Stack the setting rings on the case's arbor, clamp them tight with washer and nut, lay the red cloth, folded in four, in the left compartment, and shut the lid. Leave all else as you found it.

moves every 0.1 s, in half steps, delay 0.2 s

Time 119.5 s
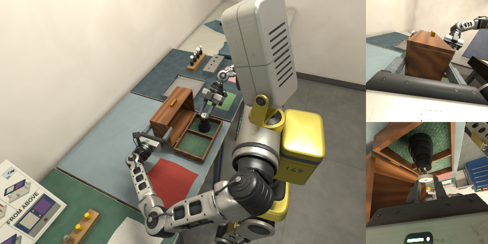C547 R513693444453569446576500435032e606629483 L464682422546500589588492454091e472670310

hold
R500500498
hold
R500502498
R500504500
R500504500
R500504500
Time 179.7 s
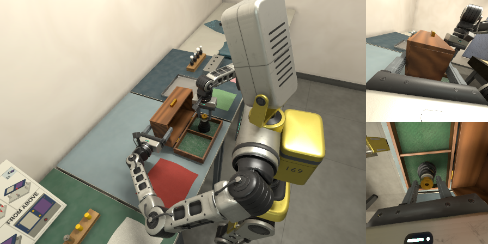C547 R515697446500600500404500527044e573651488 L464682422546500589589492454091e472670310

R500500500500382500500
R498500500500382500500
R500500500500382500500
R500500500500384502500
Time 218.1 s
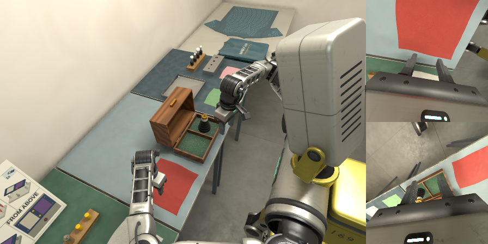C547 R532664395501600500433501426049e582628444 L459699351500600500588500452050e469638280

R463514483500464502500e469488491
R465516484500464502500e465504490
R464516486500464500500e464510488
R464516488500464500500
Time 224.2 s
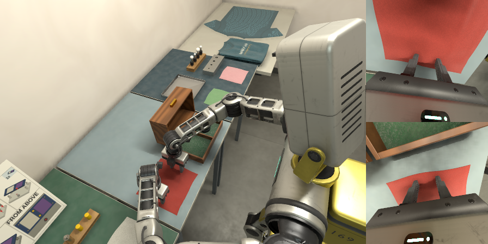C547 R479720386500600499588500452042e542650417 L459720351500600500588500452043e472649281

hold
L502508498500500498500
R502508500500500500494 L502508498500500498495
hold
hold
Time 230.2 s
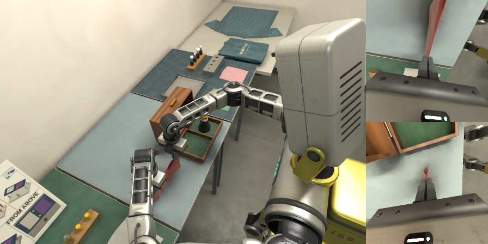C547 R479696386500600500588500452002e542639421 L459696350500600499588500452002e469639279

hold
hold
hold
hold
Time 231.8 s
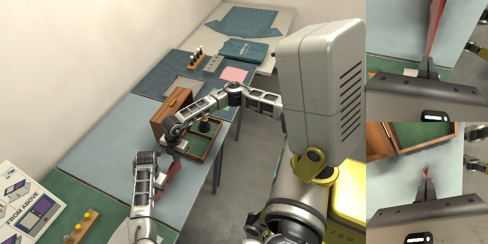C547 R481698385498600501588502453002e543639422 L460698350498600501588503452002e469640278

R516518493504500509500 L514518491504500509500
R514516493504500509500 L514518491506500510500
R514516493506500510500 L514516491506500510500
R514516493506500510500 L514516491506500510500
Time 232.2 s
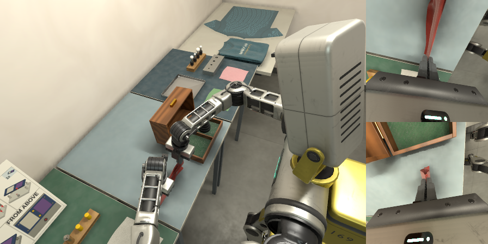C547 R484702384491599505588511453002e546641424 L464702348490599505587511452002e469640274

R514518493506500510500 L514516493504500509500
R514518493506500510500 L512516492504500509500
R514516493506500510500 L512516492506500512500
R512514494506500510500 L512516492506500512500
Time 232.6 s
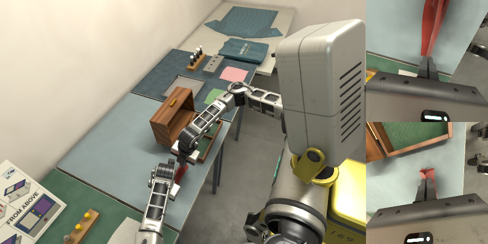C547 R487706382483598510586519454002e548643426 L467706346483598509586519453002e470642270

R512516494506500510500 L512516492506500510500
R513516495506500510500 L512516492504500509500
R513516495506500510500 L512516492504500509500
R513516495506500510500 L512516492506500510500
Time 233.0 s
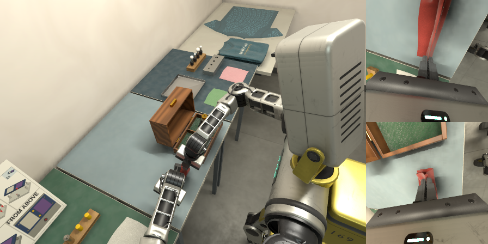C547 R489709381477596513585527455002e550645427 L469709345476596513585527454002e470645267

R512516492506500512500 L512516492506500512500
R512514492506500512500 L512514492506500512500
R513514495506500510500 L512514492506500510500
R513514495506500510500 L512514492504500509500
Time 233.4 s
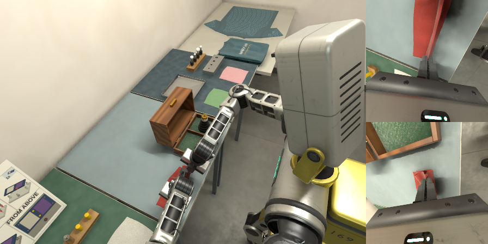C547 R492712379469594517583535456002e551648427 L472712343469594517582535455002e471647265

R514514493506500510500 L512514492504500509500
R516514493506500510500 L514512493506500510500
R514512493504500509500 L514512493506500512500
R514512493504500509500 L514512491504500511500
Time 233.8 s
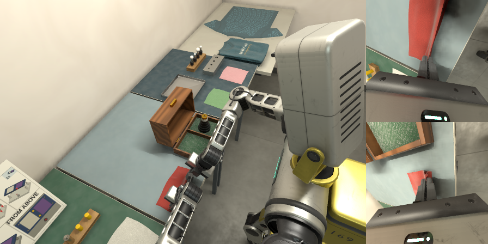C547 R496716377461590521579544458002e553651427 L475716342462590521579544457002e472650264

R514512493506500510500 L512510492504500509500
R512508494505500507500 L510508494505500507500
R507504495503502505500 L507506495503500505500
L505504497
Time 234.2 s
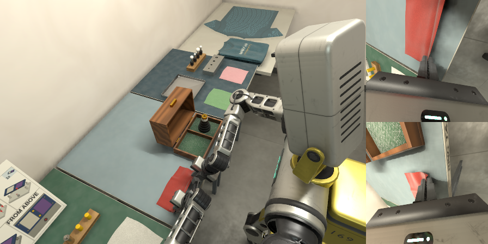C547 R499718376455586525576551460002e553654426 L478718340455586524575551459002e474654263

hold
hold
R500500500500500500515 L500500500500500500514
R500500500500500500507 L500500500500500500507
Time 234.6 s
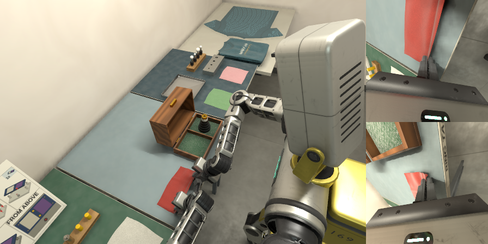C547 R499719375454585526575553460002e553655426 L479719340454585525575553459002e474655262

hold
hold
R500500500
hold
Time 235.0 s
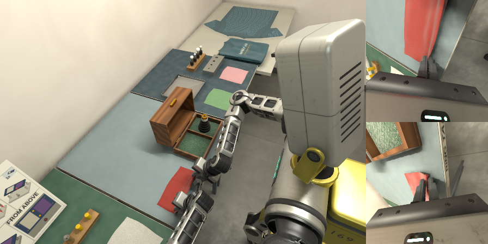C547 R499719375454585526575553459009e553655426 L479719340454585525575552459002e474655262

hold
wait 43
R500500500500500500506 L500498500500500500507
R504494499 L502494498
R509488496500498500504 L507488495500498500510
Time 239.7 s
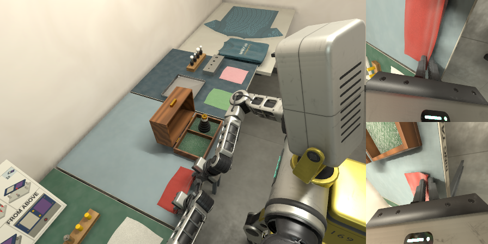C547 R499719375454585526575553460010e554655426 L479719340454585525575553459008e474655262

R512478494 L510480494e496488499
R514474493500500500503 L512474492500500500508e495484497
R518470494 L515468487
R520466494500500500506 L518466486500500500506
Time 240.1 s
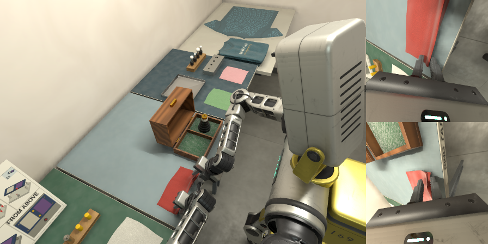C547 R501715374453585525575553460022e554654426 L481715339454585525575552460022e474653262

R518468494 L515468487
R515476495 L512474491
R509488498 L507486495
R502496500 L502496498
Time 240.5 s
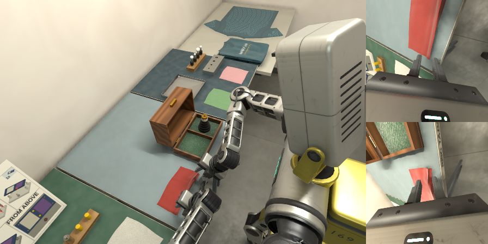C547 R505708373453585525575553460028e554651427 L484708336454585525575553459028e473651260

hold
hold
R493496503498508498504 L500496500502494498504
R486490509495516495500 L500492498505486497500
R479486512493522494500 L502490498508480494500
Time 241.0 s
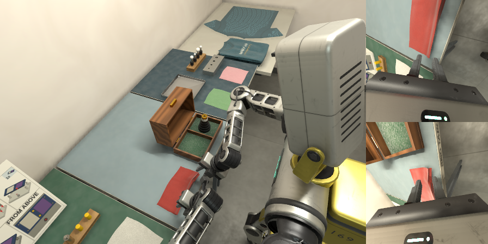C547 R506707373454585525575553460028e554651428 L485707335454585525575553460028e473650260

R475484513491528494500 L502488500508476492500
R473484512490530491500 L504488501508474492500
R473486512490528491505 L502490500508474492505
R475488511491528494500 L502490500509474490500
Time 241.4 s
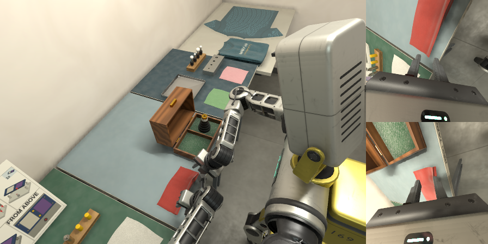C547 R502704375462588528569547446032e552650426 L485705335454586523582551473032e473651261

R475488509491530494503 L502490500509474490503
R476490507492528492500 L503492503508474492500
R476492505492528492500 L503496503508474492500e500504510
R479494503491528494500 L502496502508474492500
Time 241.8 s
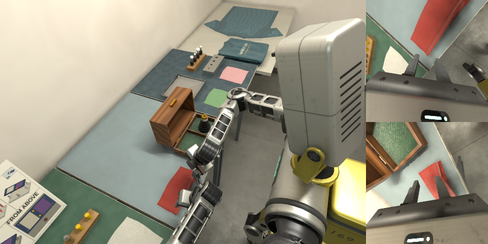C547 R496701378474592528557539428040e549650424 L486702335456588519589545494040e474653262

R479496503491528494504 L503496503508474492504
R479498501489530493500 L505498505510474492500
R481500502489530493500 L503500505510474492500
R482500500492528492500 L503502507508474492500
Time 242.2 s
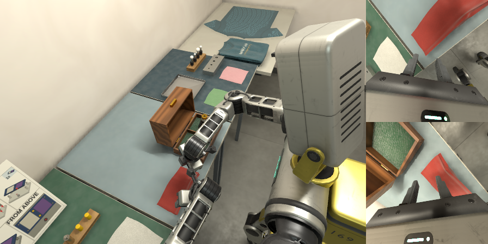C547 R491700379485595526542530414044e545650420 L487701336459590516591539515044e474655264

R480502497492528492500 L504502511508474492500
R479502493491528494500 L505502515509474490500
R479504491491528494504 L506504520509474490500
R478506491491528494500 L505504524508474492500
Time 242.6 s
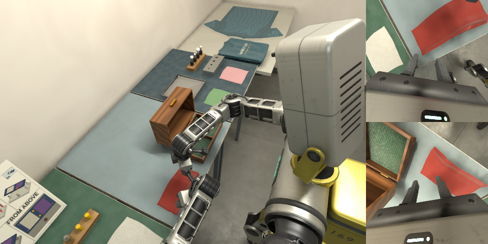C547 R486700378496598521523521405044e542651416 L487701338461591514588532536044e475658266

R476506488490528491500 L504504526508474492500
R475506486490528491497 L504506526510476492500
R475508482491528494500 L504508528510476492505
R477510482491530494500 L503508530508474492500
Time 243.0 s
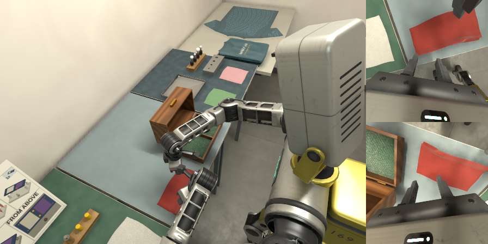C547 R481701376506599513502513401048e537651410 L488702342465593513580522555044e476661271

R479512483491530494500 L503508530508474492497
R479514483491528494500 L502510529510474492500e507510522
R482514481491528494500 L502512527510474492500
R484514480491528494504 L500514527509474490500
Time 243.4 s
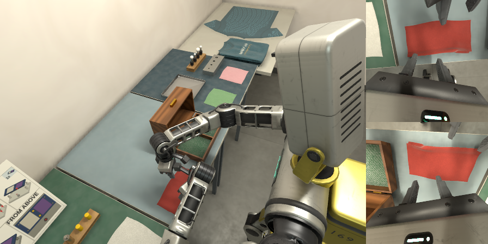C547 R476703373514599504480507402045e533652403 L489704349469594512569513571046e478665277

R488518481491528494500 L499518524508476492500
R494530482491524494497 L497530522508480494500
R497540485495516497500 L494540519505486495500
R503542486497508497500 L493538515
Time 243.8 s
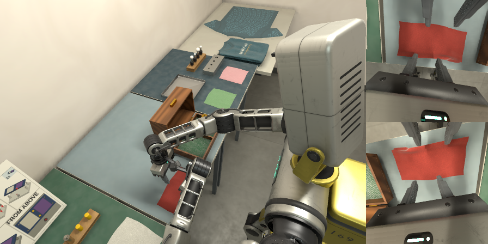C547 R473707368519598493460502409049e531652396 L489707355473595513554504584046e481668281

R506536491 L496532507
R503520495 L499518504502500500500
L500506500
hold
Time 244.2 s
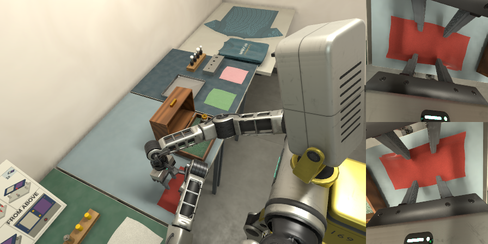C547 R473715366521597489452500412046e531656393 L488715358474596513548501587046e483672281

hold
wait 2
R500502502 L500502500
R499512506502500502500 L499510504
R498520508 L499518506500498498500
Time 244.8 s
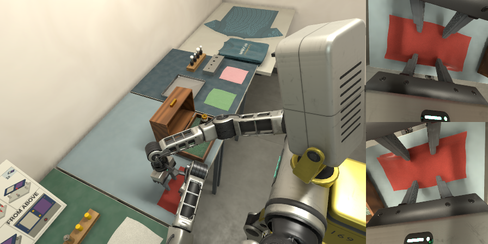C547 R473716365521597489453500412046e531656392 L488716358474596514548500588046e483672281

R499518506 L497514503
R500510500 L498508502
R502506498 L498506502
R502506498 L500506502
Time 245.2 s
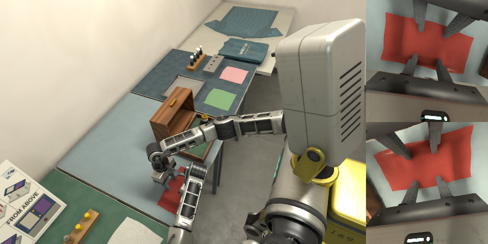C547 R473719367520597489453500412046e531657392 L488719359475596514548500588046e484673281

R502508498
R502510498
hold
R502508498
L498506502
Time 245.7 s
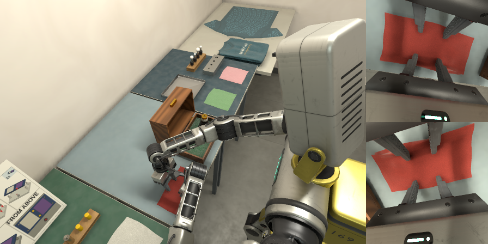C547 R473720366519598490453500412045e531657392 L487719359475596514548500588046e484673281

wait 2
R502508498500500500494 L498506500500500500494
hold
R502506500500500498490
hold
R502508500498500498505 L500506500500500500495
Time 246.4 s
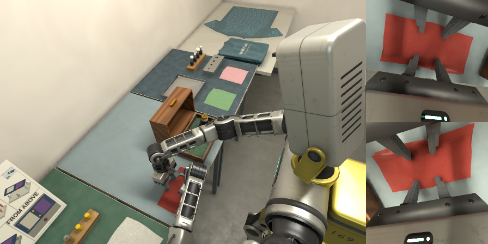C547 R473720366518598490453500412032e531658393 L487719359475596514548500588040e484673281

hold
hold
R502506500
R502506500500502500494 L500508500498500500495
hold
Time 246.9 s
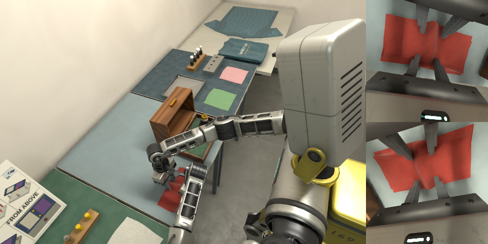C547 R473720366519598489453500412036e531657392 L487719359474596514548500588036e484673281

L500506500
hold
R502508498500500498496 L498506500500500498496
hold
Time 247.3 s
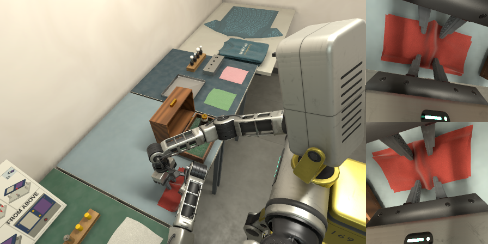C547 R473720366519598489452500412031e531658393 L487719359474596514548500588031e484673282

hold
R502506500
R502506500498498500494 L498508500498500500495
hold
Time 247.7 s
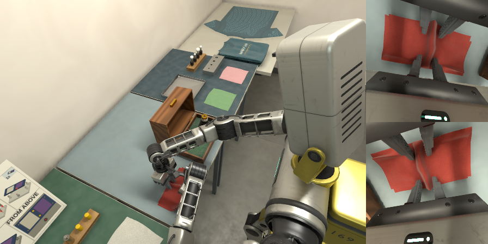C547 R473720366519598490452500412027e531658392 L487719359475596514548500588027e484673281

R502508500500500498500 L500506500
L500506500500500500500
R502508498500500498496 L500506500500500500495
hold
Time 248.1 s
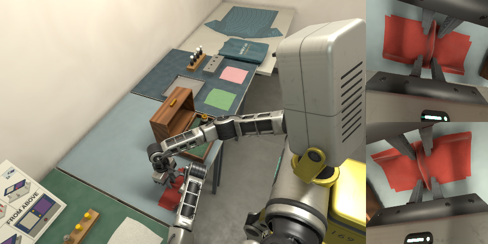C547 R473720366519598490452500412022e531658393 L487719359475596514548500588022e484673282

R502506500 L498508500
hold
R502508500500500500494 L500506498500500500495
hold
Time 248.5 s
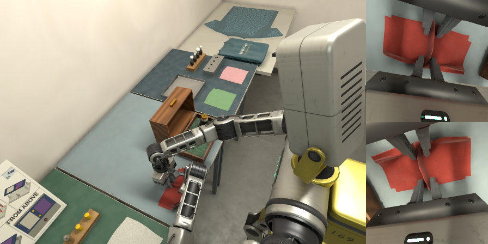C547 R473720366519598490452500412018e531657392 L487719359475596514548500588018e484673282

L500508500
R502506500
R502508500500500498497 L500508500498500500496
R502508500500500498497
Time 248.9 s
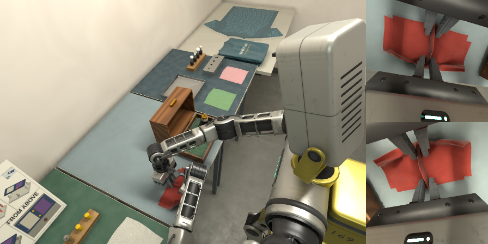C547 R473720366519598490452500412012e531658393 L487719359474596514548500588013e484673281

L500506498
hold
R502506500498500500497 L498508498500500498497
R502506500498500500497
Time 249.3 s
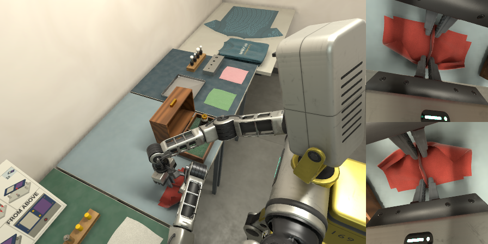C547 R473720366519598490452500412010e531658392 L487719359474596514548500588009e484673282

R502506500500500498500 L498508498498498500505
R502508500
R502508500500500498495 L500508498498500500495
hold
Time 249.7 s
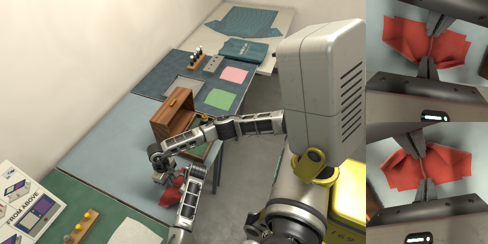C547 R473720366519598489453500412004e531658393 L487719359475596514548500588004e484673281

hold
hold
R502506502
hold
R502508502
L500506498
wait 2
R502508502500500500514 L500506498500500500514
R502508502500500500505 L500506498500500500505
